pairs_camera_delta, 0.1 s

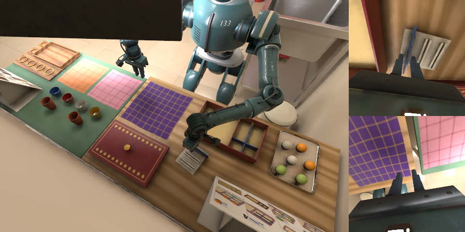R -182 -220 933, 5 53 85, -86 -41 31, 26. L 90 140 797, 6 54 84, -64 67 -38, 20. Base. Camera 785, -5 -53 -85

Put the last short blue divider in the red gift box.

L: position x=+0 y=+0 z=+0 grip=-20
